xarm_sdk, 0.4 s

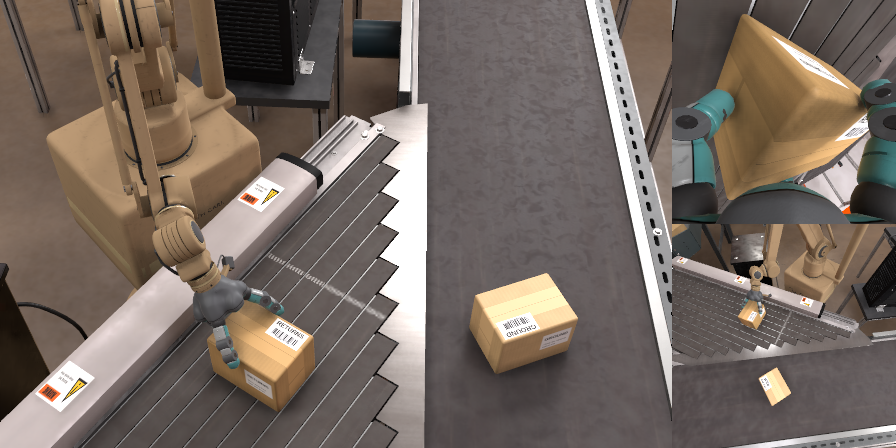R 532 -151 94, 51 14 -85, 82 23 53, 121, tips 0 -58 123, 67 39 119, -67 39 119. Camera 1344 -604 1417, -51 43 -75, 65 76 -1
arm.set_servo_cartesian([532.2, -150.9, 93.6, 148.1, 0.0, 105.8])
arm.set_gripper_position(775)
arm.move_thumb(0.0, -57.7, 123.2)
arm.move_index(67.0, 38.7, 119.3)
arm.move_middle(-67.4, 38.9, 119.5)

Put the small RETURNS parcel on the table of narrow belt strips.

arm.set_servo_cartesian([532.9, -150.2, 94.9, 148.3, 0.3, 106.1])
arm.set_gripper_position(799)
arm.move_thumb(0.0, -61.7, 124.4)
arm.move_index(68.5, 39.6, 120.1)
arm.move_middle(-68.8, 39.7, 120.3)
